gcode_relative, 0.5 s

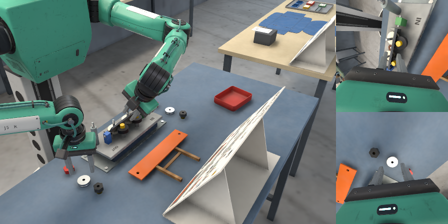R 515 -263 59, 1 0 -100, -72 -70 0, 50. L 507 -30 126, -55 -1 -83, 83 1 -55, 25. Base. Camera 1102 -624 713, -48 66 -57, 81 59 -1

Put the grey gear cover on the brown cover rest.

T2 G91 G1 X-16.2 Y-1.4 Z-23.5
